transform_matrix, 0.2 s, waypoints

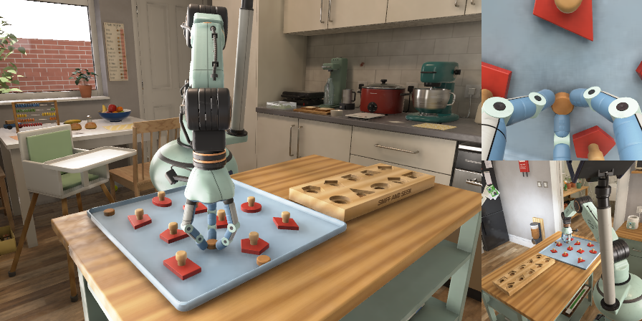R 518 -318 904, 0 0 -100, 9 100 0, 20, tips 0 -17 146, 16 9 146, -16 9 146. Base. Camera 1022 -637 1224, -76 59 -26, 61 79 0
matrix: -0.996 0.094 0.001 0.518 0.094 0.996 -0.003 -0.318 -0.001 -0.003 -1.000 0.904; gripper: 0.020; thumb: 0.000 -0.017 0.146; index: 0.016 0.009 0.146; middle: -0.016 0.009 0.146
base: 0.000 0.000 0.000

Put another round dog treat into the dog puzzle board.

matrix: -0.996 0.094 0.001 0.517 0.094 0.996 -0.003 -0.316 -0.001 -0.003 -1.000 0.926; gripper: 0.005; thumb: 0.000 -0.009 0.143; index: 0.005 0.003 0.141; middle: -0.006 0.004 0.141
